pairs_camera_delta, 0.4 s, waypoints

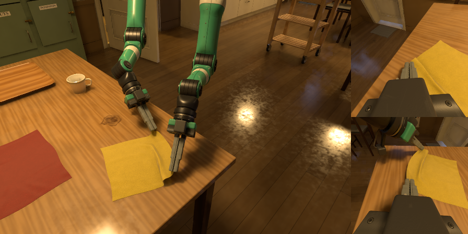R -81 36 812, 48 86 -18, -82 36 -45, 1. L -4 146 671, -21 96 -21, -96 -16 22, 1. Base. Camera 570, 0 -79 -62

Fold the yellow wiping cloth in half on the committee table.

R: position x=-42 y=-11 z=-26 rotation rx=-1.6 ry=+8.0 rz=+5.6 grip=-1 | L: position x=-40 y=-11 z=-24 grip=-1 | base forward=+0 left=+0 turn_left=+0.0
